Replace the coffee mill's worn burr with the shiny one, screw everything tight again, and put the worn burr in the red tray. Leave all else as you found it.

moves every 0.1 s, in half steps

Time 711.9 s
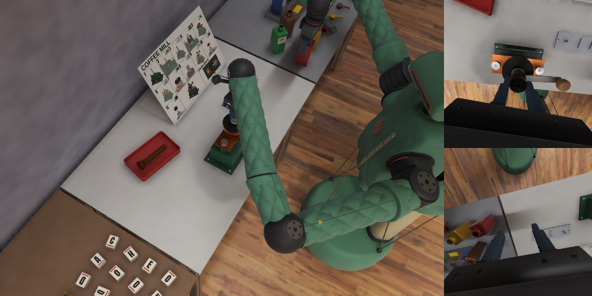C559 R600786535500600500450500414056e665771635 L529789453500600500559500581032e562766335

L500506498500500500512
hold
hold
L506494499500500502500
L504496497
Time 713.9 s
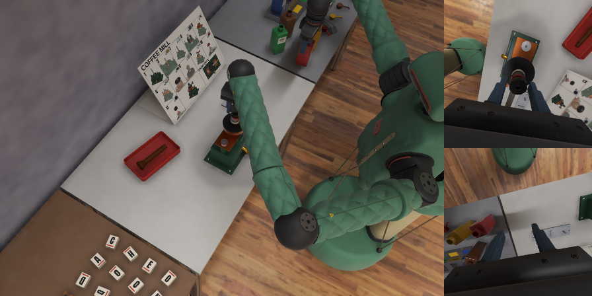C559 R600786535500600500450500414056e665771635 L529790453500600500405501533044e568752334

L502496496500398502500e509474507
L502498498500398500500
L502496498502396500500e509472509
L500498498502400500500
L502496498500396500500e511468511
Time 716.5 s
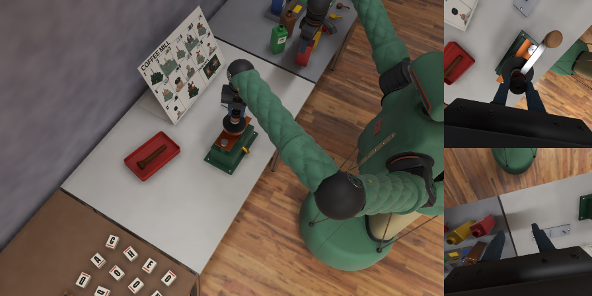C559 R600786535500600500450500414056e665771635 L529790453500600500599500489032e587716342

hold
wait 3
L502500498500504500500
L502500496500520500500
L502500496500540500500
L502500496500560500500e474530499
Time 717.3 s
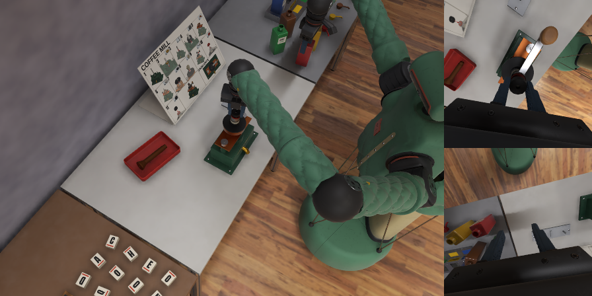C559 R600786535500600500450500414056e665771635 L529790453500600500597500474032e586718341

L502500496500574500500
L502500496500586500500e469542494
L502500496500594500500
L502500496500598500500e468546496
L502500496500598500500
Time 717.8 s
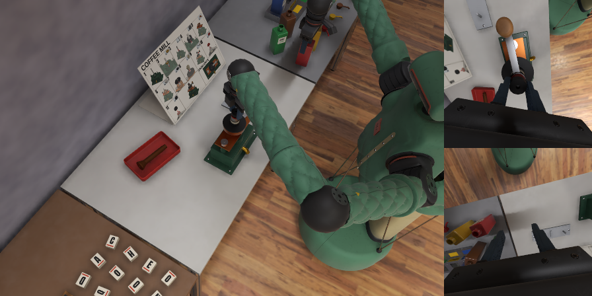C559 R600786535500600500450500414056e665771635 L529791454500600500550500414032e580727337

L502500496500598500500e472544498
L502500496500596500500
L502500496500596500500e474542501
L502500496500596500500
L502500496500596500500e475540503
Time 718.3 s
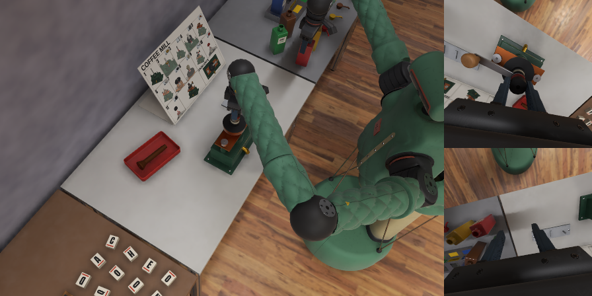C559 R600786535500600500450500414056e665771635 L529791454500600500464500407032e575737335

L502500496500598500500
L502500496500596500500e477538505
L502500496500598500500
L502500496500596500500e477536505
L502500496500596500500
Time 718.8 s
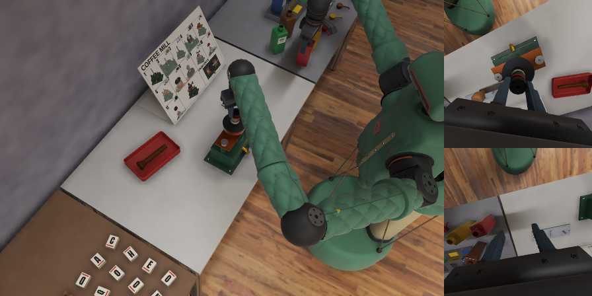C559 R600786535500600500450500414056e665771635 L529791454500600500405500469032e571746334

L502500496500598500500e479536507
L502500496500596500500
L502500496500596500500e483534510
L502500496500596500500
L502500496500596500500e483532510
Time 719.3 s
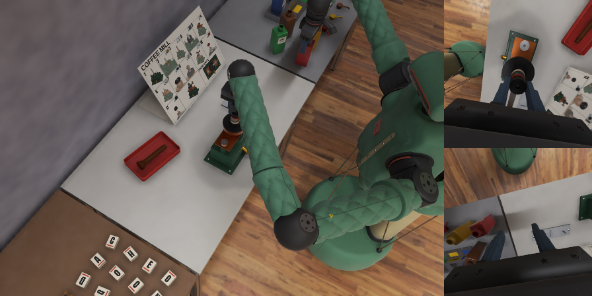C559 R600786535500600500450500414056e665771635 L529791453500600500416500555032e567754334

L502498496500598500500
L502500496500598500500e483532510
L501500496500596500500
L502500496500594500500e485530510
L502500496500596500500
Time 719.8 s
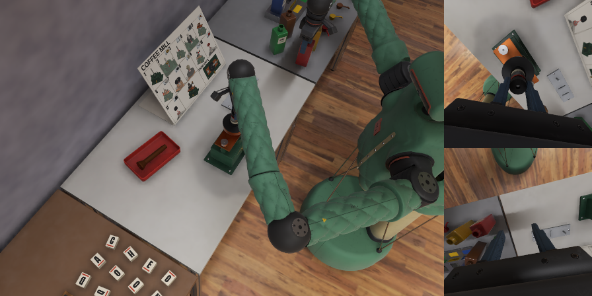C559 R600786535500600500450500414056e665771635 L529791453500600500490500600032e564761334

L502500496500590500500e487528510
L502500496500584500500
L502500496500566502500
L502500496500550500500e491516509
L502500496500530500500
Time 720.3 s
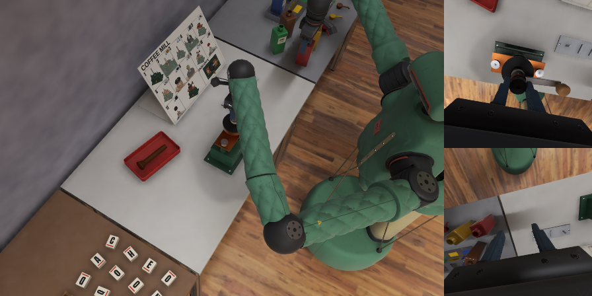C559 R600786535500600500450500414056e665771635 L529791453500600500556500583032e562766335

hold
hold
hold
L502500496500498500514
L502500496500498500512
hold
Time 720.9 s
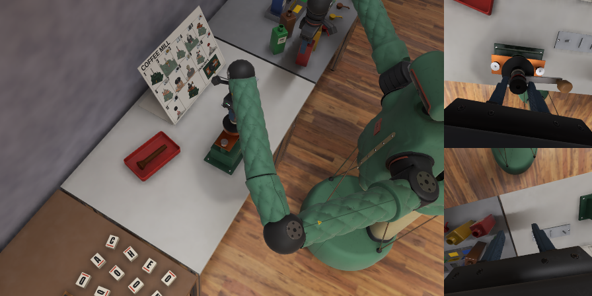C559 R600786535500600500450500414056e665771635 L529791453500600500560500580040e562766335

hold
hold
hold
hold
L502496498
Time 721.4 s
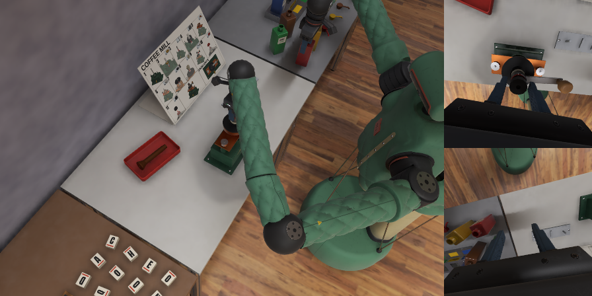C559 R600786535500600500450500414056e665771635 L529791453500600500559500581044e562766335

L502496498500490500500
L502496498500468500500
L502496498500446500500
L502496498500428502500e503484504
L500496498500414502500
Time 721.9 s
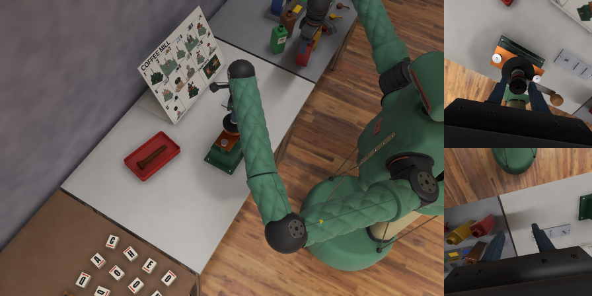C559 R600786535500600500450500414056e665771635 L529791453500600500526501596044e563764335

L502496496500404500500e506478503
L502498496500400500500
L502496496502396500500e508476503
L502498498502396500500
L502496498500396500500e507476507
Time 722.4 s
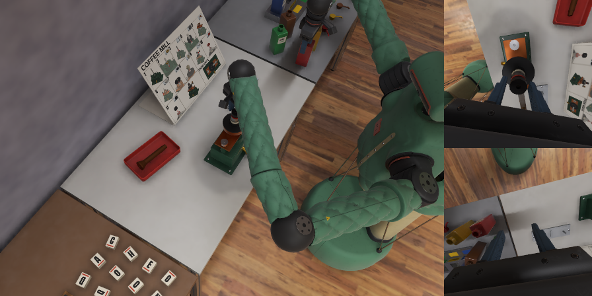C559 R600786535500600500450500414056e665771635 L530791453500600500432500573044e566756334

L500498498500398500500
L500496498500396500500e507474507
L502498496500398500500
L502496496500398500500e509472507
L502498498502398500500
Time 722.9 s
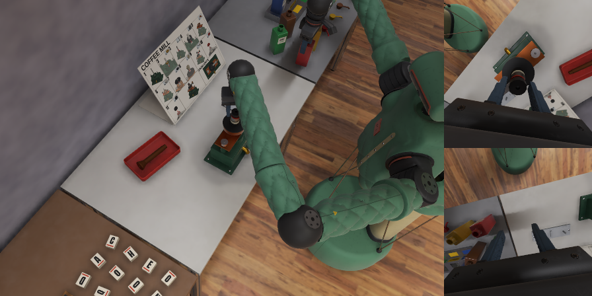C559 R600786535500600500450500414056e665771635 L529791453500600500400500495044e569748334

L502496498502398500500e509472509
L502496498500398500500
L502496498500398500500e508470513
L502498498500398500500
L502498496500398500500e511472511
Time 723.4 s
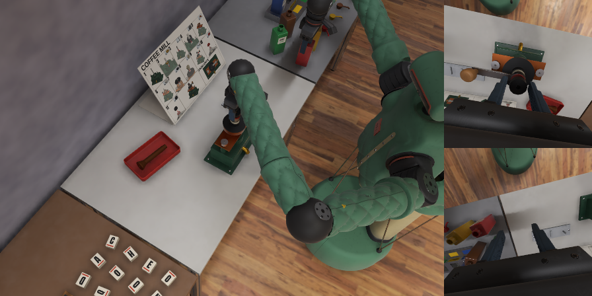C559 R600786535500600500450500414056e665771635 L529791454500600500454500411044e573740335

L502496496500396500500
L502496496500396500500e514466514
L501498496502400500500
L500496498502398502500e516466518
L502496498500398500500
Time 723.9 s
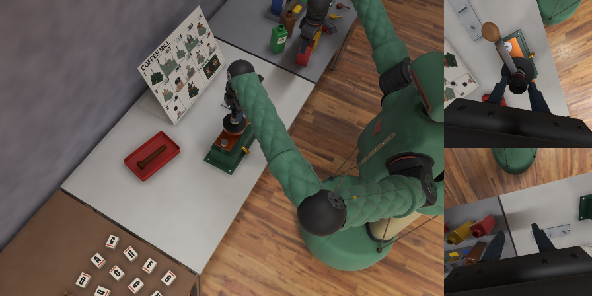C559 R600786535500600500450500414056e665771635 L529791453500600500547500412044e579730336

L504496499500396500500e515462524
L502498498500402500500
L501496496500406502500e515464524
L501498496500420500500
L502496498502434500500e511476522
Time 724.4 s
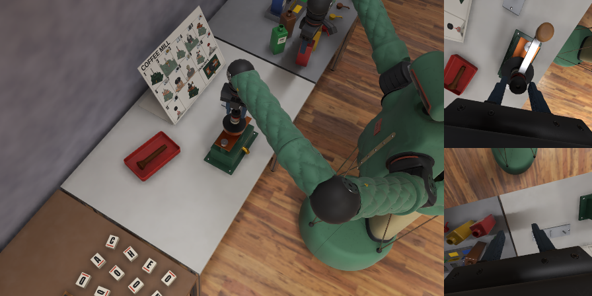C559 R600786535500600500450500414056e665771635 L529791453500600500597500476044e585719340

L502498496502458500500
L502496496500482502500
hold
L502498498500500500500
hold
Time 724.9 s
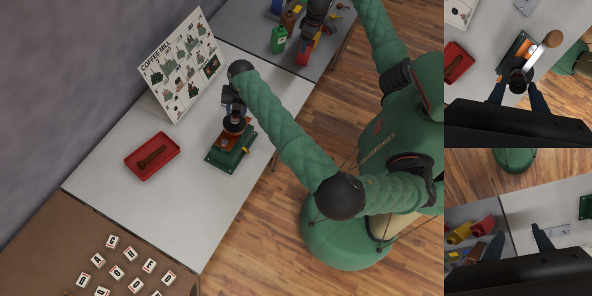C559 R600786535500600500450500414056e665771635 L529791453500600500599500489044e587716341

L502498498500500500460
L502496498500500500460
L502496498500500500460
L502496496500500500490
L502496496500500500490
L502496496500500500490
hold
L502498498
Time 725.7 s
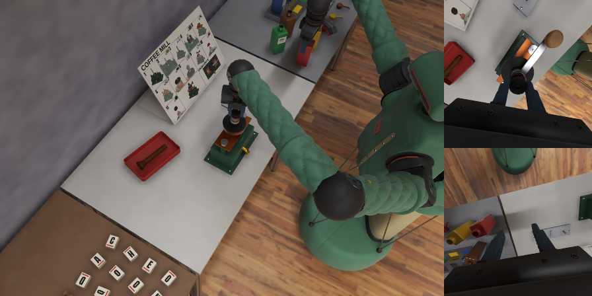C559 R600786535500600500450500414056e665771635 L529791453500600500599500489032e587717341

L502498498500510500500
L502498498500530500500
L502498498500552500500
L502498498500568500500e472534496
L502498498500580500500
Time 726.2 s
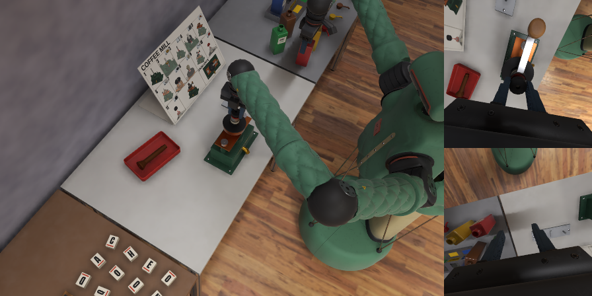C559 R600786535500600500450500414056e665771635 L529791453500600500590500457032e584721340

L502496498500592500500e469542494
L502496498500596500500
L502496498500596500500e470544496
L502496498500594500500
L502496498500594500500e474540501
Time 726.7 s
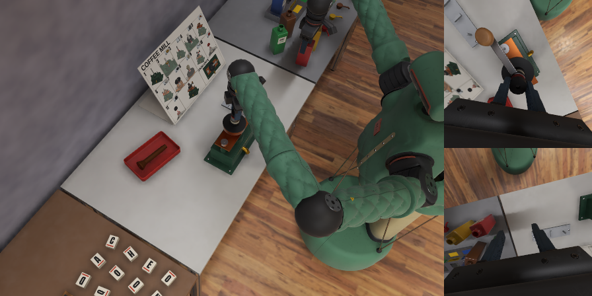C559 R600786535500600500450500414056e665771635 L529791454500600500525500403032e578731336

L502496496500596500500
L502496496500596500500e476540501
L502496496500596500500
L502496496500596500500e477538505
L502496496500594500500
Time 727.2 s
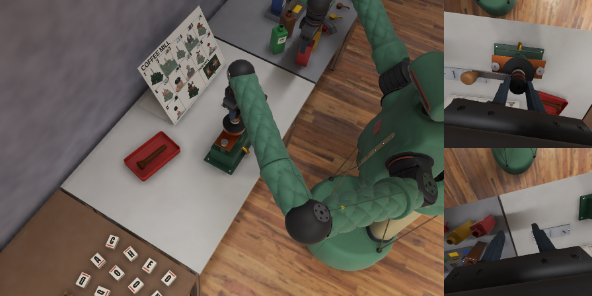C559 R600786535500600500450500414056e665771635 L529791454500600500433500425032e573741334

L502496496500594500500e477534507
L502496496500596500500
L502496496500594500500e479532507
L502496496498598500500
L502496496500596500500e483532510
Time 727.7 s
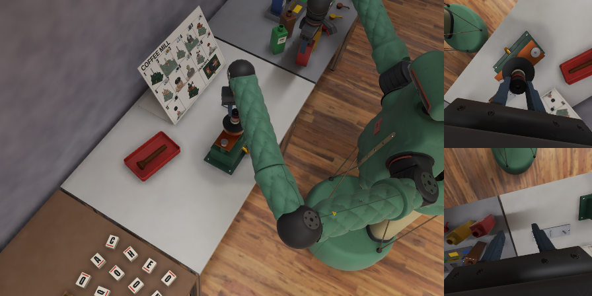C559 R600786535500600500450500414056e665771635 L529791454500600500400500496032e569749334

L502496496500596500500
L502496496500594502500e483532510
L502496496500596500500
L502496496498596500500e483530510
L502496496500596500500
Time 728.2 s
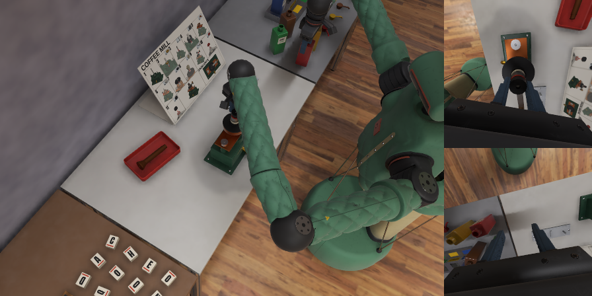C559 R600786535500600500450500414056e665771635 L529791453500600500440500580032e566757334

L502496496500598500500e485528510
L502496496500598502500
L502496496500596502500e486526512
L501496496498590500500
L501496496500588500500e488524513
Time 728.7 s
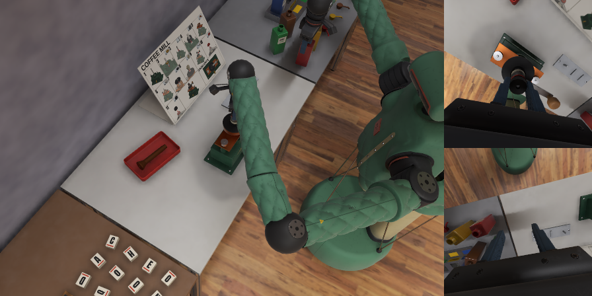C559 R600786535500600500450500414056e665771635 L529791453500600500523500597032e563763335

L501496496500576502500
L501496496500562502500
L501496496500540500500
hold
L500496498500504502500
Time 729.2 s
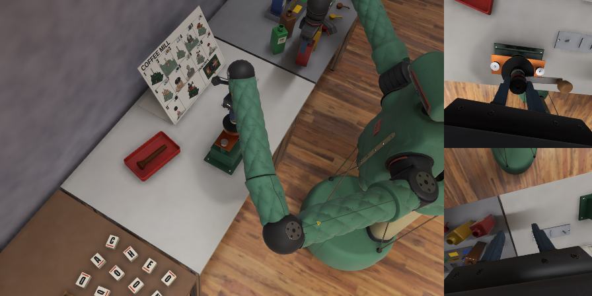C559 R600786535500600500450500414056e665771635 L529791453500600500559500580032e562767335

hold
hold
L501496496500498502515
L501496496500498502512
hold
L502496498
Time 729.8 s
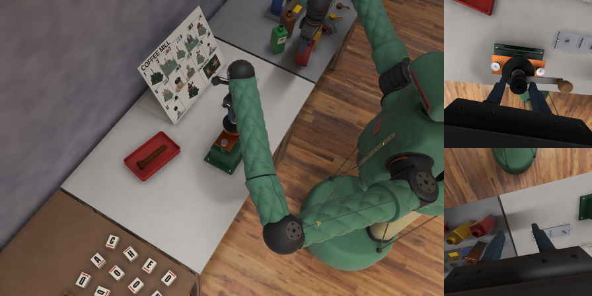C559 R600786535500600500450500414056e665771635 L529791453500600500559500580046e562767335

L502498498500500500500
hold
L502498498
hold
L502498498500488500500
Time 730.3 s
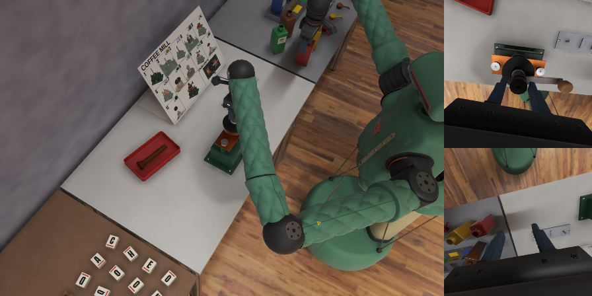C559 R600786535500600500450500414056e665771635 L529791453500600500559500580044e562767335

L502498498500468500500e499492506
L502498498500446500500
L502496498500428500500e503484504
L502498498500414500500
L502496498500404500500e504480502
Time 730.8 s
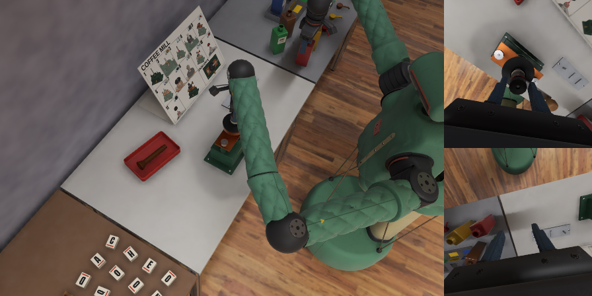C559 R600786535500600500450500414056e665772635 L529791453500600499509501600044e563763335

L502496496500400500500
L502496496502396502500e508476503
L502500496500396502500
L502496498500398500500e505476507
L502496498502398500500
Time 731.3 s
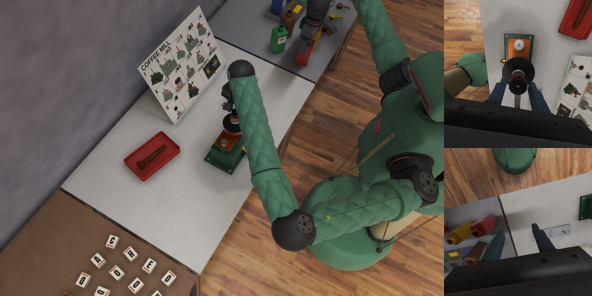C559 R600786535500600500450500414056e665771635 L529791453500600500418500558044e566755334

L502496496500398500500e507476505
L502498496500398500500
L502496498500398500500e509472509
L502498498502398500500
L502496498502398500500e509472509
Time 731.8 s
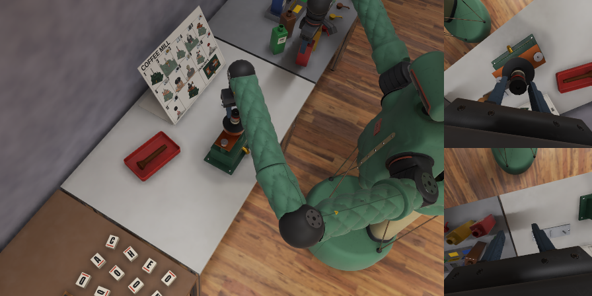C559 R600786535500600500450500414056e665771635 L530791453500600500405500468044e570747334

L502496498500398500500
L502494498500396500500e508470513
L502498498500398500500
L500498498500396500500e512470514
L501498496500398500500
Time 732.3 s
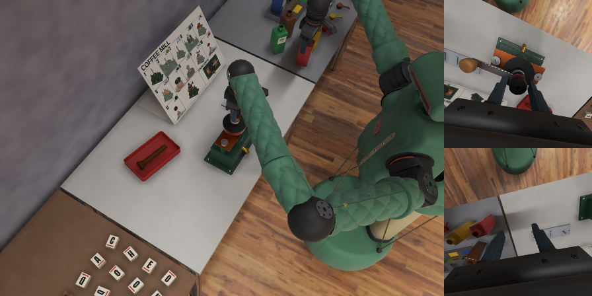C559 R600786535500600500450500414056e665771635 L529791454500600500464500407044e574738335

L502494496502400500500e512468514
L502496496502398502500
L502496498500398502500e514464518
L502498498500396500500
L502496498500398500500e515464522
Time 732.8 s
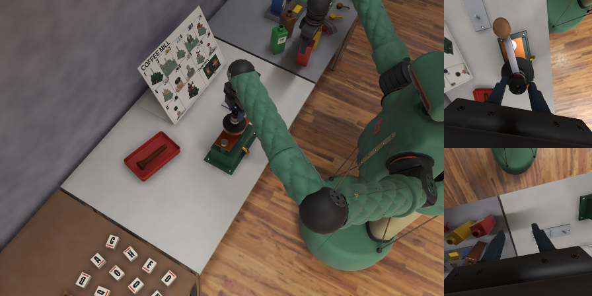C559 R600786535500600500450500414056e665771635 L529791454500600500563500422044e580728337

L501498496502400500500
L502496498502408500500e515466522
L502498498500420500500
L502496498500434500500
L502498498500456500500
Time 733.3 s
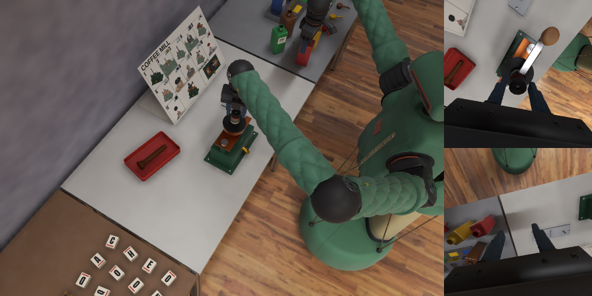C559 R600786535500600500450500414056e665771635 L529791454500600500598500481044e585719341

hold
L502498496500496502500
hold
L502496498
L502496498500500500460
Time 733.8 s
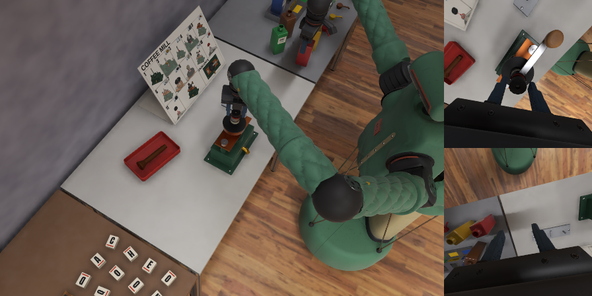C559 R600786535500600500450500414056e665771635 L529791453499600500599501489044e586718341

L502498498500500500460
L502498498502500500460
L502498498502500500490
L502498498500500500490
L502498498500500500490
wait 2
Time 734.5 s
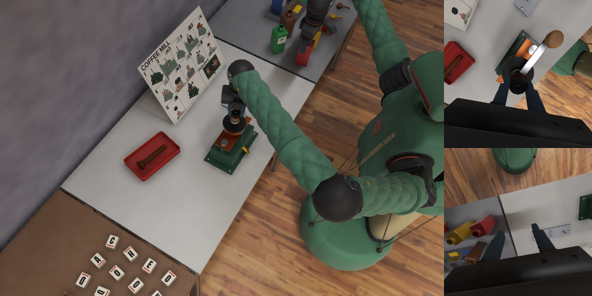C559 R600786535500600500450500414056e665771635 L529791453499600500599501489032e586718341

L502498498500512500500e491508507
L502498498500530500500
L502498498500552500500
L502498496500568500500e472534496
L502498496500580500500
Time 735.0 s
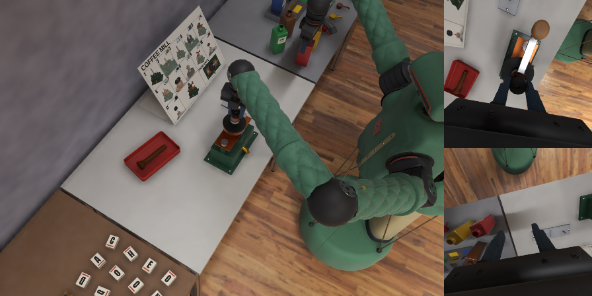C559 R600786535500600500450500414056e665771635 L529791453499600500593501462032e584722339

L502498498500588500500e470542496
L502498498500594500500
L502498498500598500500e470544498
L502498498500596500500
L502498498500596500500e472540500
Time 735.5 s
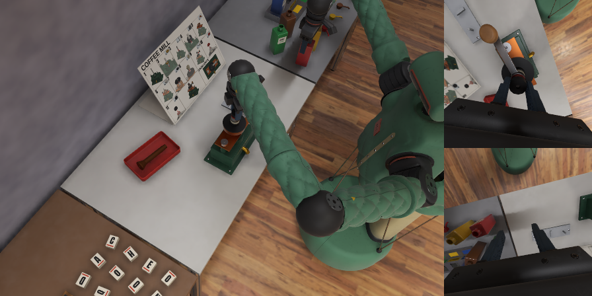C559 R600786535500600500450500414056e665771635 L529791454499600500525500403032e578732336

L502498496500596500500
L502498496500596500500e475540503
L502498496500596500500
L502498496500594500500e477538505
L502498496498596500500
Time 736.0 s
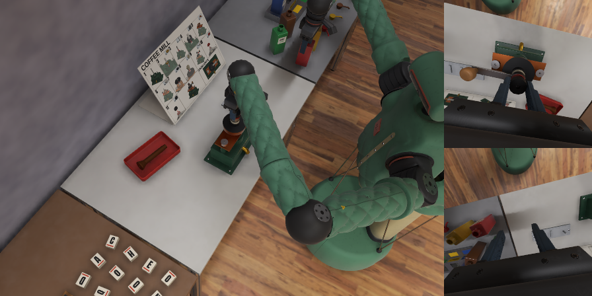C559 R600786535500600500450500414056e665771635 L529791454500600501440501420032e573741334

L502498496498594500500e477534507
L502498496500596500500
L502498496500596502500e481532508
L502498496500596500500
L502498496500596500500e481532510
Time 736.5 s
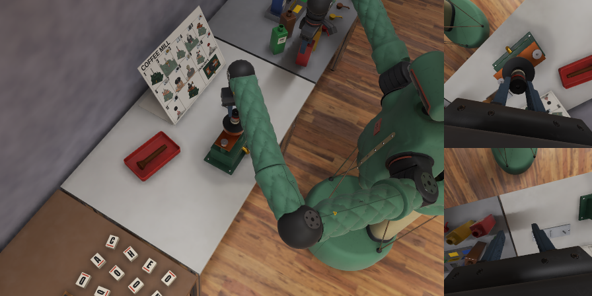C559 R600786535500600500450500414056e665771635 L529791454500600500401500487032e569750334

L502498496500596502500
L502498496500594502500e483532510
L502498496500596502500
L502498496500594502500e485530510
L502498496500594502500
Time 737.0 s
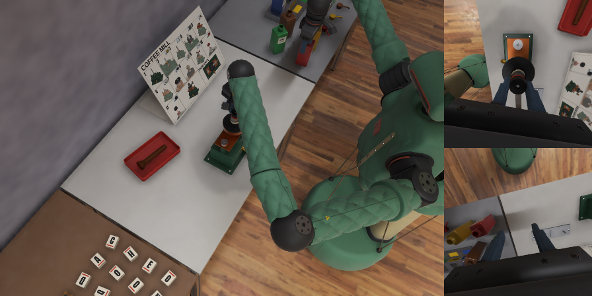C559 R600786535500600500450500414056e665771635 L529791453500600500434501575032e566757334

L502496496500596502500e485528510
L502496496500596500500
L502496496500596500500e487528510
L502496496500592500500
L502496496500588500500e489524511
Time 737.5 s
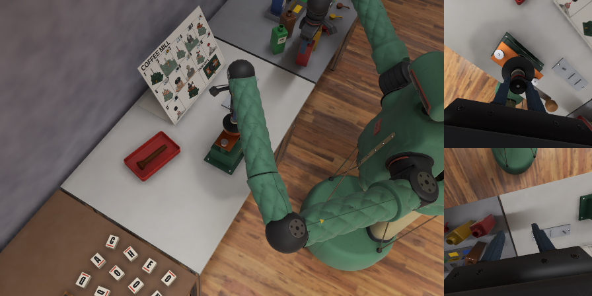C559 R600786535500600500450500414056e665771635 L529791453500600499516501599032e563764335

L502496496502576500500
L502496496502562500500
L502496496500540500500
L502496496500518500500
hold
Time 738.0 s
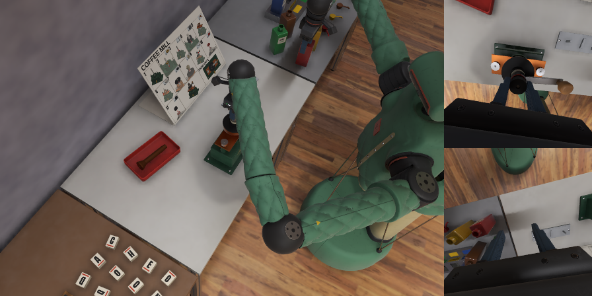C559 R600786535500600500450500414056e665771635 L529791453500600499559501581032e562767335

hold
L502496496500498500514
L502496496500498500512
hold
hold
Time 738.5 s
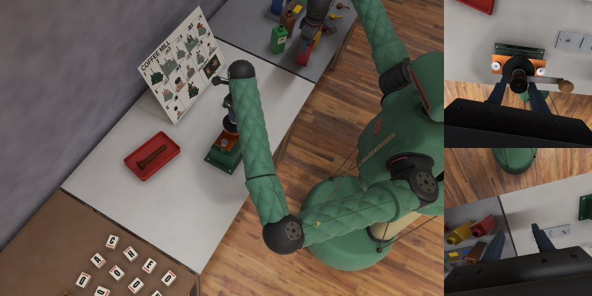C559 R600786535500600500450500414056e665771635 L529791453500600499559501580044e562767335

hold
hold
hold
L502498498
L502498498502496500500
L500498498502480500500e499496504
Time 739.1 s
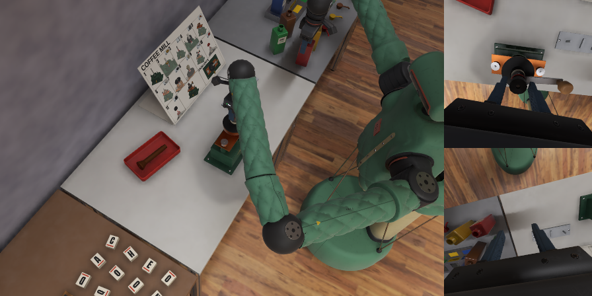C559 R600786535500600500450500414056e665771635 L529791453500600500558500581044e562767335

L501498496500458500500
L502496498500436500500
L502498498500420500500e501484504
L502498498500408500500
L502496496500402500500e506478503
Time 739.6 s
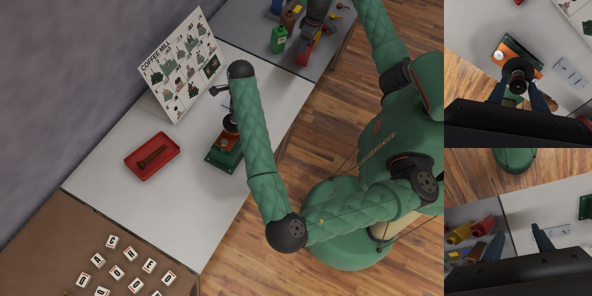C559 R600786535500600500450500414056e665771635 L529791453500600500509500600044e563762335

L502498496500400500500
L502494498500396502500e507476505
L502496498500398500500
L502496498502398500500e507476505
L502498498502398500500
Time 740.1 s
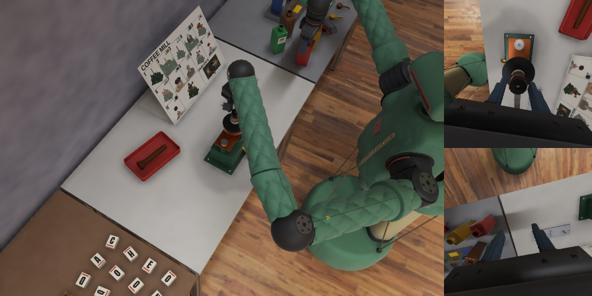C559 R600786535500600500450500414056e665771635 L529791453500600500424501565044e567755334

L502496496500400500500e507474507
L502498496500396500500
L502496498500396500500e507472509
L502498498500398500500
L502496498500398500500e509472511
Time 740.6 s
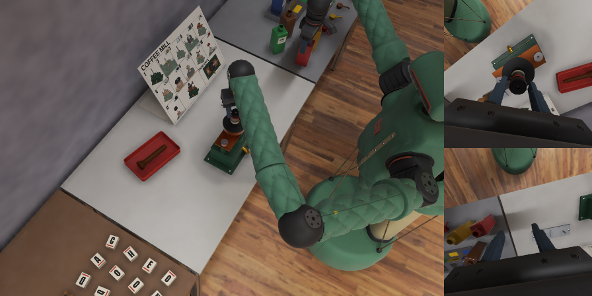C559 R600786535500600500450500414056e665771635 L529791453500600500406500467044e570747334

L502498498500398500500
L502496496500396500500e511470511
L502496496502398500500
L501496496502396502500e513468512
L500498498500396500500
